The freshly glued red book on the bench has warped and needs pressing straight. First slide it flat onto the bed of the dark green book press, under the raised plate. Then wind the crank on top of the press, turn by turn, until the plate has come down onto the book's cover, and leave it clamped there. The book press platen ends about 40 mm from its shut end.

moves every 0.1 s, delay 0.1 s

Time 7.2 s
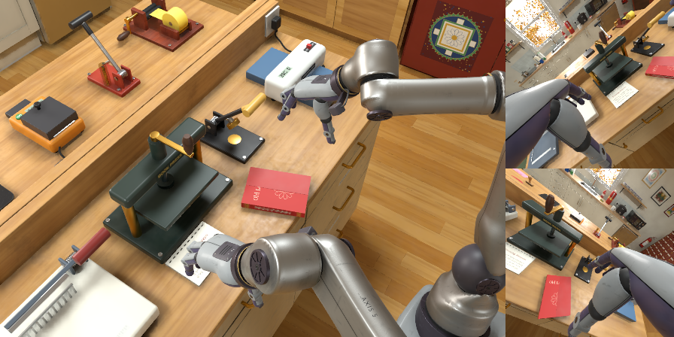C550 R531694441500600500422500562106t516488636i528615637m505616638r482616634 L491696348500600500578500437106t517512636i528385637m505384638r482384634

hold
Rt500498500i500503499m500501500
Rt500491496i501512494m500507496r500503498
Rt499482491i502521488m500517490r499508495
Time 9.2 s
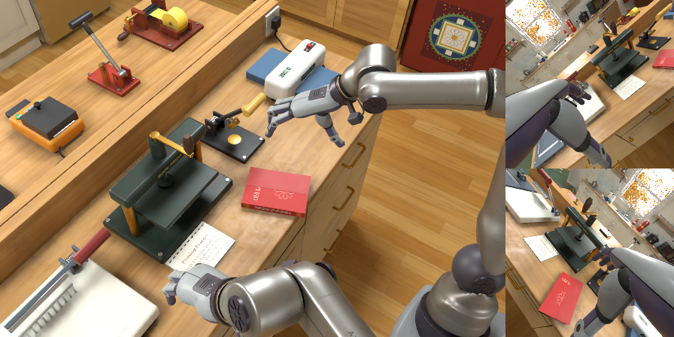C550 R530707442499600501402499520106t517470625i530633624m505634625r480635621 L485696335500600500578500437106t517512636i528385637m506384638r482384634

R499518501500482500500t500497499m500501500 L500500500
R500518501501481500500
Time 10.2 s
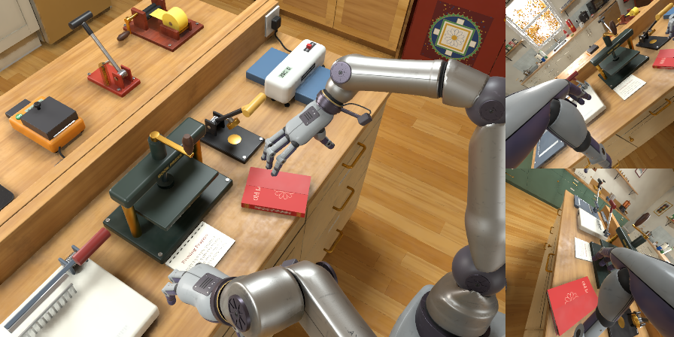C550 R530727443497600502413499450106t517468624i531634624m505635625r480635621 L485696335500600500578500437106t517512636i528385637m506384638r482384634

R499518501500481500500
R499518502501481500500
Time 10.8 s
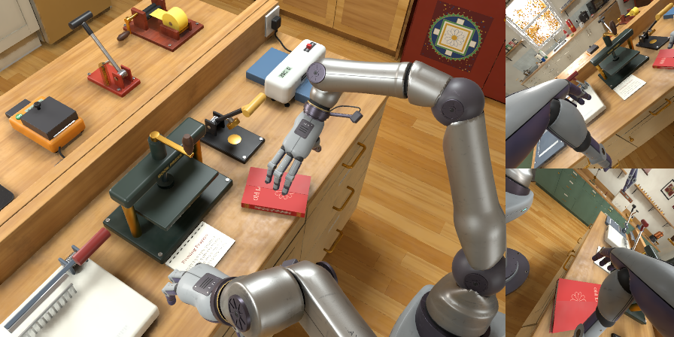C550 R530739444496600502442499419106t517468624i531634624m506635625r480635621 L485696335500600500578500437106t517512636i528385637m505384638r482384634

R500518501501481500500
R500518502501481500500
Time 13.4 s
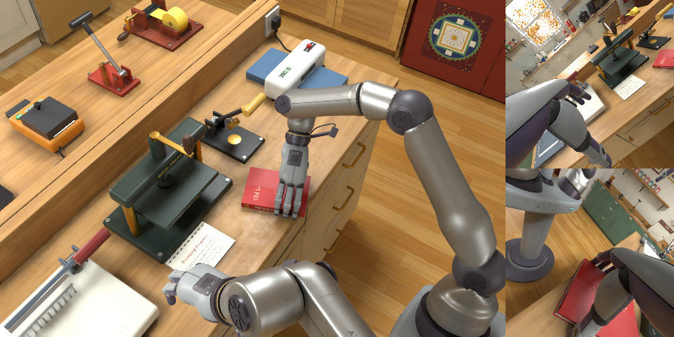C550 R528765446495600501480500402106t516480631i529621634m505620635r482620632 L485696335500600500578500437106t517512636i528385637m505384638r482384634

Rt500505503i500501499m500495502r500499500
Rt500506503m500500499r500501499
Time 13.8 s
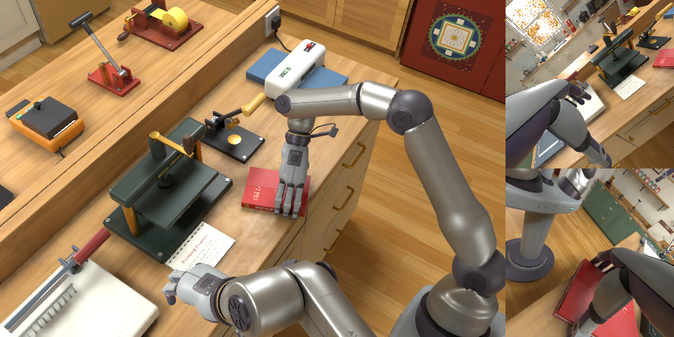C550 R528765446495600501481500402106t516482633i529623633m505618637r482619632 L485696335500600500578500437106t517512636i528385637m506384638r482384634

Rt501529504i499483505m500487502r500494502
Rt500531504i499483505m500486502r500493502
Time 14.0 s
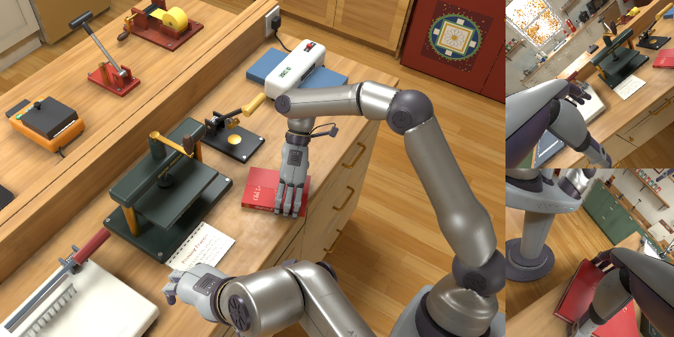C550 R528765446495600501481500402106t517485634i529620634m506618637r482619632 L485696335500600500578500437106t517512636i528385637m506384638r482384634

Ri499484504
Ri499484504
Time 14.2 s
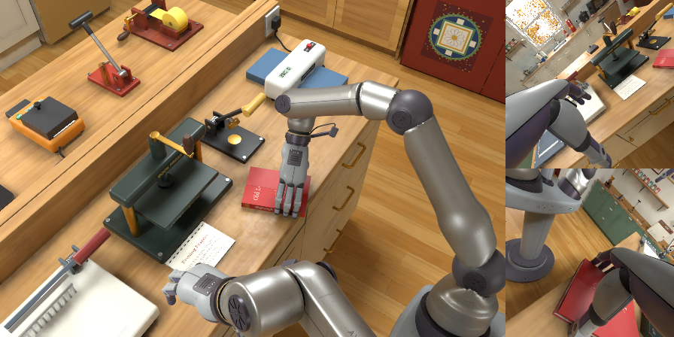C550 R528765446495600500481500402106t517486634i529619634m505617637r482618633 L485696335500600500578500437106t517512636i528385637m506384638r482384634

Ri499484504
Ri499484504r500493502
R500499500
R500492500
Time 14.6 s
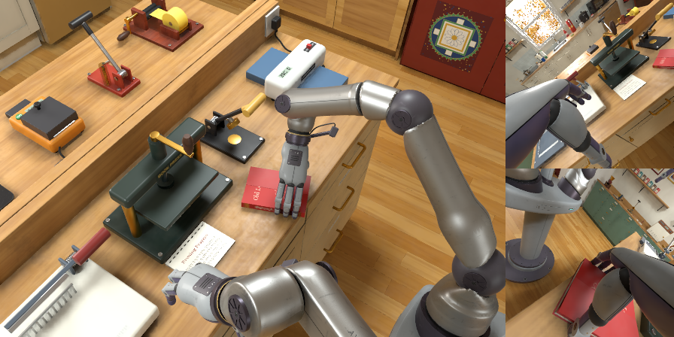C550 R528765446495600501481500402106t517486634i529619634m505618637r482618633 L485696335500600500578500437106t517512636i528385637m505384638r482384634

R500483499
R500474500
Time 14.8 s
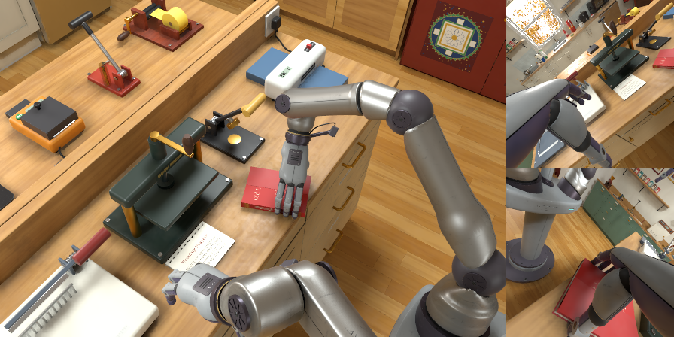C550 R528764446495600501481500402106t518487635i529620634m506618637r482618633 L485696335500600500578500437106t517512636i528385637m505384638r482384634

R499472500t497528503i499483504m500485501r501491502
R500480500i499482504
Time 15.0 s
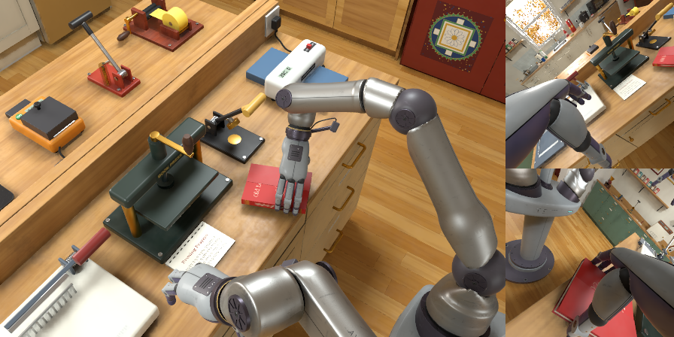C550 R528759446495600501481500402106t518487635i529621634m505619637r482619633 L485696335500600500578500437106t517512636i528385637m505384638r482384634

Rt496528503i499482505
Ri499483505
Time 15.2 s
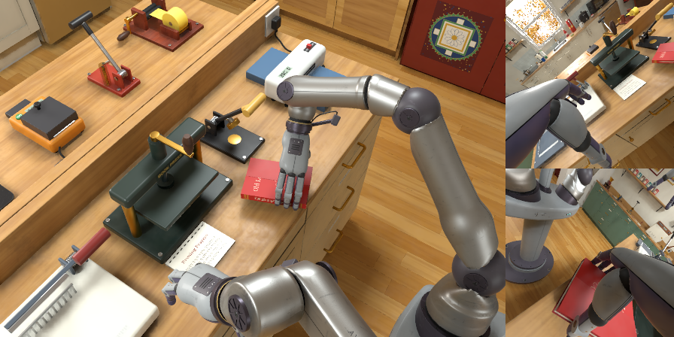C550 R528754445495600501481500402106t518487635i529620633m505619637r482619633 L485696335500600500578500437106t517512636i528385637m506384638r482384634

Ri499483505
R498499499500501501500i500482505
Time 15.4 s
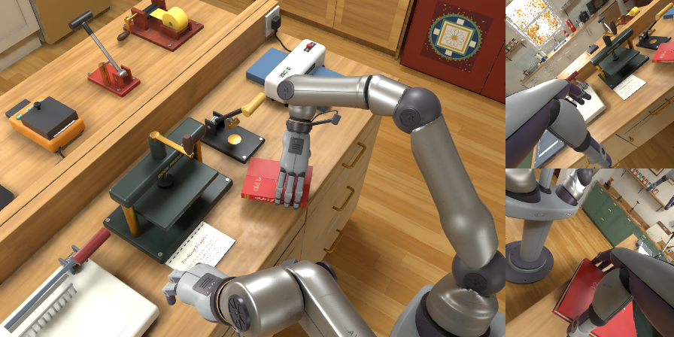C550 R528754446495600501481500402106t518487635i529621634m506619637r482619633 L485696335500600500578500437106t517512636i528385637m506384638r482384634

R492499491500503501500t495527503i500482505
R484499482500505501500i500482505
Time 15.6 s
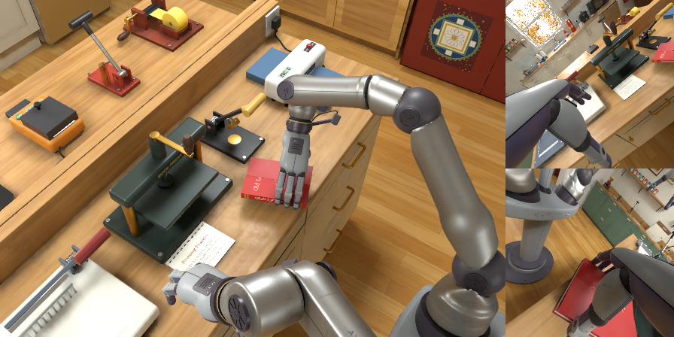C550 R528754445495600501480500402106t518487635i529621634m506618637r482619633 L485696335500600500578500437106t517512636i528385637m505384638r482384634

R476499474501507502500i500482505
R471500469501509502500i500483504
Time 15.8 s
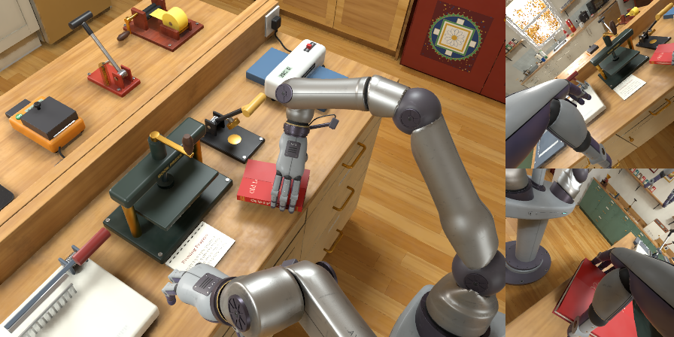C550 R525754442495600501476500403106t517487635i529621634m505618637r482619633 L485696335500600500578500437106t517512636i528385637m506384638r482384634

R469500467501509502500i500483504
R469500466500509502500i500483504
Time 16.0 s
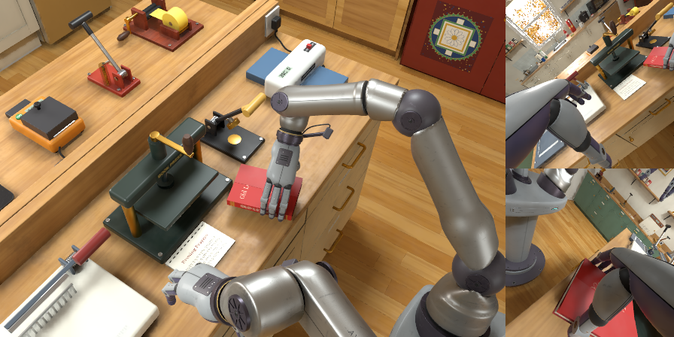C550 R518754435494600502470501405106t517486635i529620634m506618637r482619633 L485696335500600500578500437106t517512636i528385637m506384638r482384634

R470499466500510503500i500483504
R469499466501510503500i500484504
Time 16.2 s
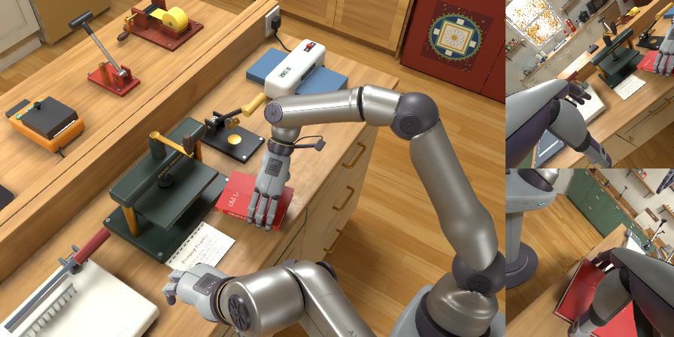C550 R511754427494600503463501407106t516486635i529620634m506618637r482619633 L485696335500600500578500437106t517512636i528385637m506384638r482384634

R469499466501509502500i500484504
R470499467500509502500i500484504
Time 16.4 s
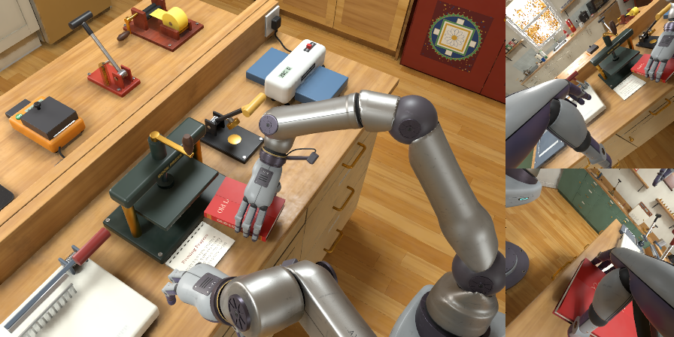C550 R505754420493600504456501410106t516486635i529620634m506618637r482619633 L485696335500600500578500437106t517512636i528385637m506384638r482384634

R475499472500508502500t496527503i500484504
R480499478500506502500i500484505m500484502
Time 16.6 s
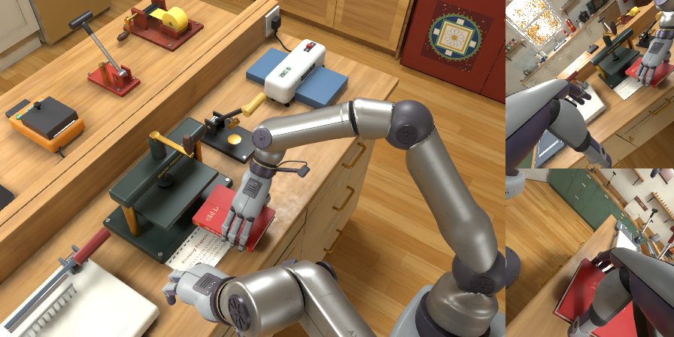C550 R498754413492600505450501414106t516486635i529620634m506618637r482619633 L485696335500600500578500437106t517512636i528385637m506384638r482384634

R489499488500503502500i500484505
Ri500483504r501490502
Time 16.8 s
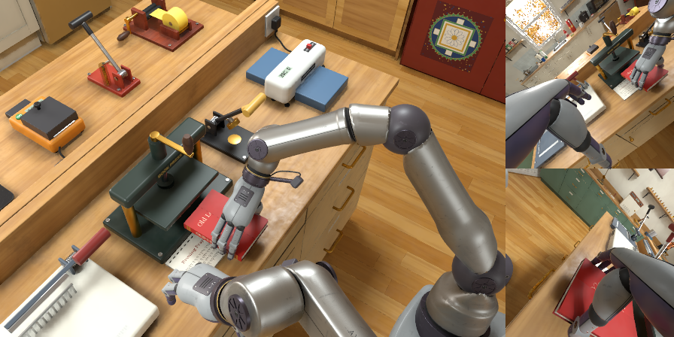C550 R493754408492600506446500416106t516486635i529620634m506618637r482619633 L485696335500600500578500437106t517512636i528385637m505384638r482384634

R500499500i500483504
Ri500483504
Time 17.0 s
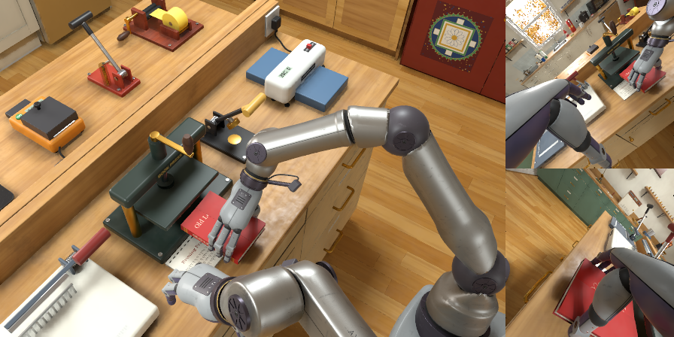C550 R493754407491599506445500417106t516486635i529620634m506618637r482618633 L485696335500600500578500437106t517512636i528385637m505384638r482384634

R498500501i500484504
R491501507i500484504
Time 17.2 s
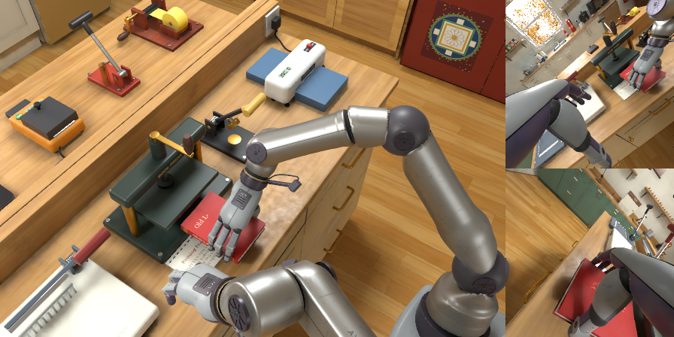C550 R493754407491599505445500417106t516486635i529620634m505618637r482618633 L485696335500600500578500437106t517512636i528385637m506384638r482384634

R484503513t496526503i500484504
R477505518i500484504
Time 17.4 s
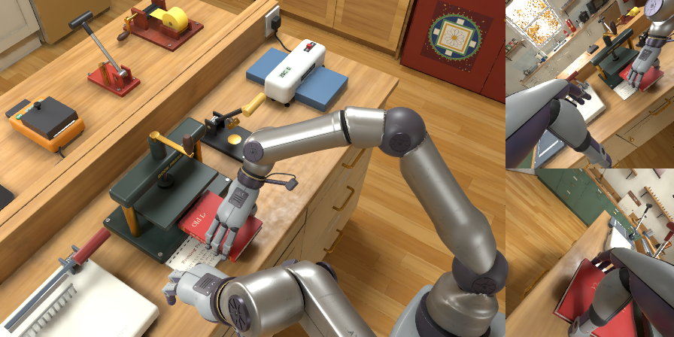C550 R490755409491599505445500416106t516486635i529620634m505618637r482618633 L485696335500600500578500437106t517512636i528385637m506384638r482384634

R472506520i500484504
R473506519i500484504
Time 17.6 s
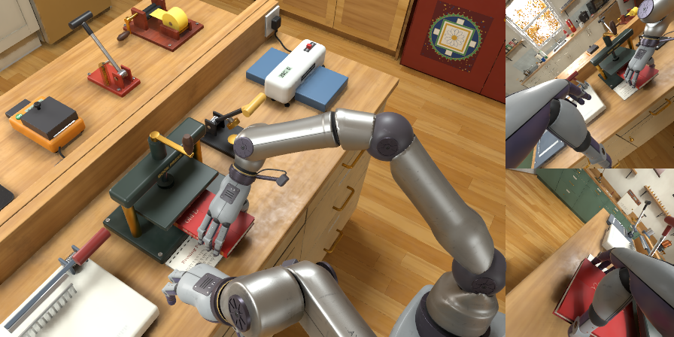C550 R484756413491599505445500416106t516486635i529620634m506618637r482618633 L485696335500600500578500437106t517512636i528385637m506384638r482384634

R478505516i500484504
R483504512i500484504
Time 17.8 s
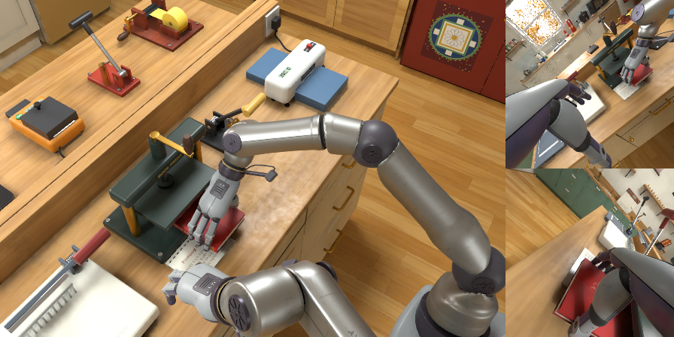C550 R479758417491599505445500416106t516486635i529620634m505618637r482618633 L485696335500600500578500437106t517512636i528385637m505384638r482384634

R487504509t497518503i500488503m500488501r501493502
R493502504t499506501i500496501m500496500r500498501
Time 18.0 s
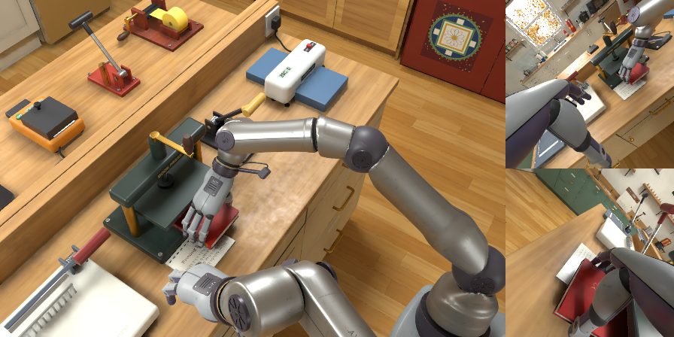C550 R475759419491599505445500416106t516486635i529620634m505618637r482618633 L485696335500600500578500437106t517512636i528385637m505384638r482384634

Rt500499500i500501500m500501500r500501500
R500500500500500500500t500499500i500501499m500501499r500501499
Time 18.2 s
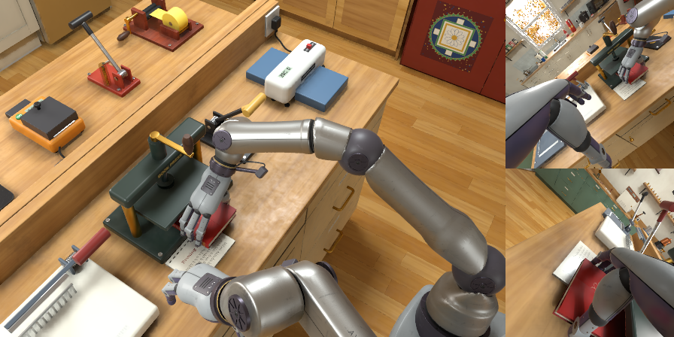C550 R474759420491599506445500416106t516486634i529621633m506619637r482619633 L485696335500600500578500437106t517512636i528385637m506384638r482384634

R500501500t500499500i500502499m500502499r500502499
Rt500499500i500502498m500502498r500502498
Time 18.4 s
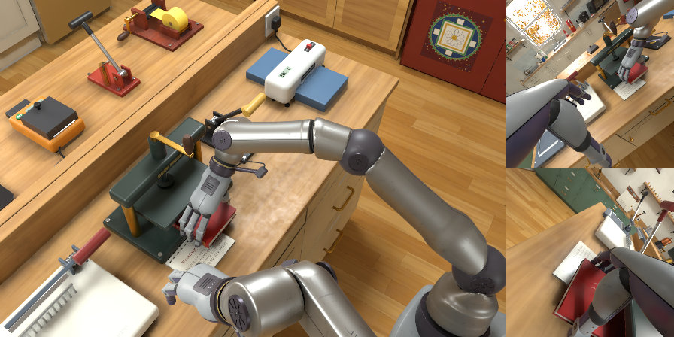C550 R474759420492599506445500416106t516483634i529622633m505620637r482620632 L485696335500600500578500437106t517512636i528385637m505384638r482384634

Rt500497499i501506496m500505497r499505496
R500500500t501489493i501512491m500509493r499509493
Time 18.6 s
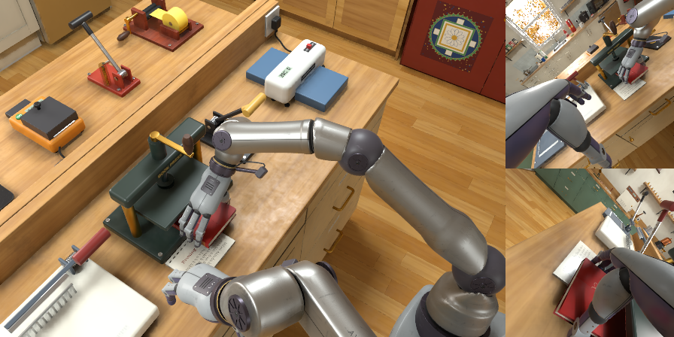C550 R474759420491599506445500416106t516481633i529623632m506621636r482622631 L485696335500600500578500437106t517512636i528385637m505384638r482384634

Rt503487491i501511492
Rt498493494i501506496m500504497r500504497
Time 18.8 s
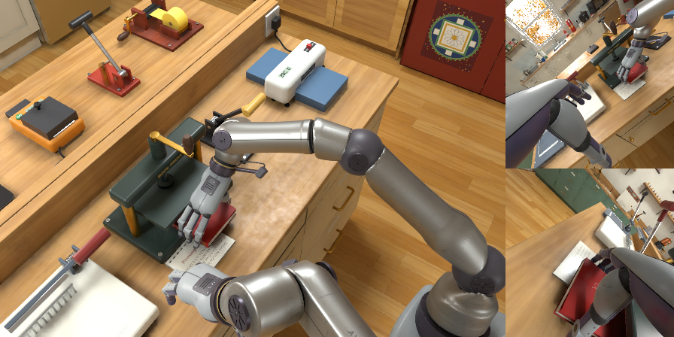C550 R474759420491599506445500416106t517475630i530631626m506627631r481628626 L485696335500600500578500437106t517512636i528385637m505384638r482384634

Rt499500499i500500501r500500501
Ri500497502r500499501
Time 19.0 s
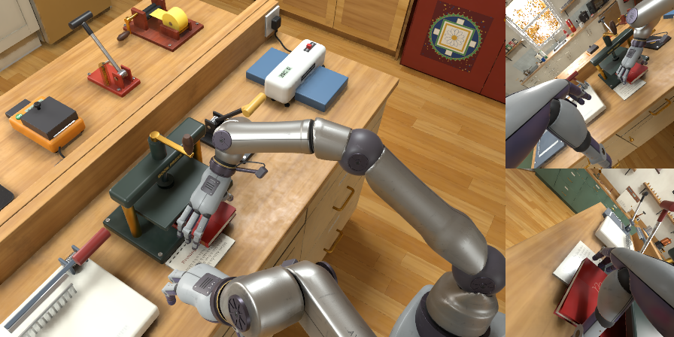C550 R474759420491599506445500416106t516471626i531635624m505629630r481630625 L485696335500600500578500437106t517512636i528385637m506384638r482384634

Rt501503501i500496503
Rt501502501i500496503
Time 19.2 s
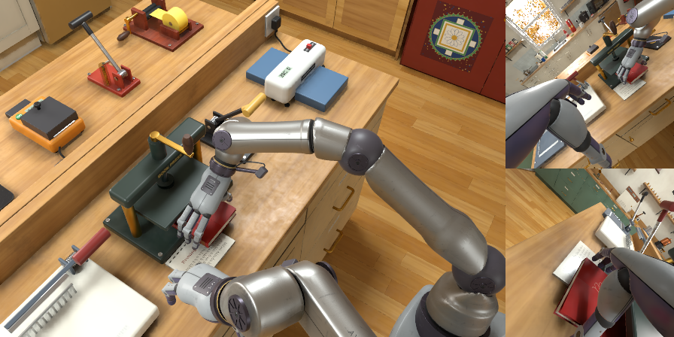C550 R474759420491599506445500416106t516472627i530633625m506629630r481629626 L485696335500600500578500437106t517512636i528385637m506384638r482384634

Ri500496503
hold
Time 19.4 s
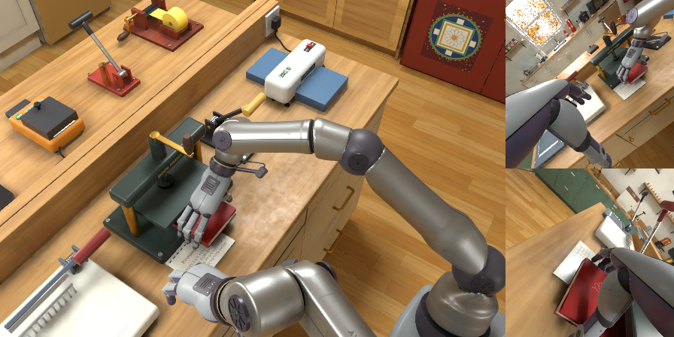C550 R474759420491599506445500416106t517474628i530630628m505629630r481629626 L485696335500600500578500437106t517512636i528385637m506384638r482384634

hold
hold
R510500493
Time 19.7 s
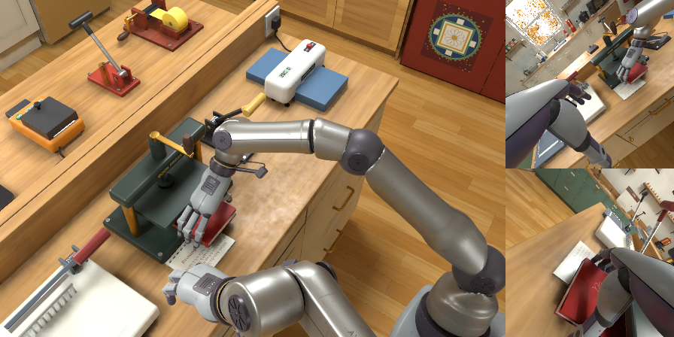C550 R474759420491599506445500416106t517474628i530628629m505629630r481629626 L485696335500600500578500437106t517512636i528385637m505384638r482384634

R522500485
R532499478
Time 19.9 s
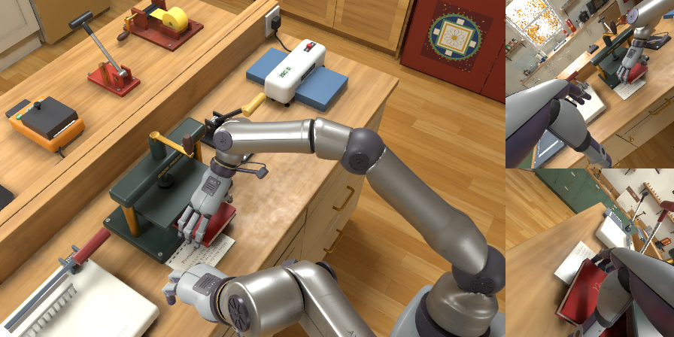C550 R476759419491599505445500416106t517474628i530628629m506629630r481629626 L484696335500600500578500437106t517512636i528385637m505384638r482384634

R538500477t500502501i500498502m500496502r500497502
R539500486501500501500t500508504i499493505m500491505r501492505
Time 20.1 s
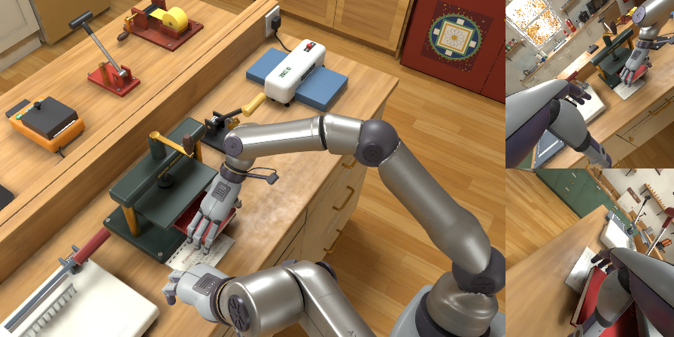C550 R483759414491599506445500416106t517474628i530628629m505629630r481629626 L484696335500600500578500437106t517512636i528385637m505384638r482384634

R537501500502500503500t500511506i499489507m500487507r501488507
R531502517503500505500t500509505i499489506m500493504r501490506
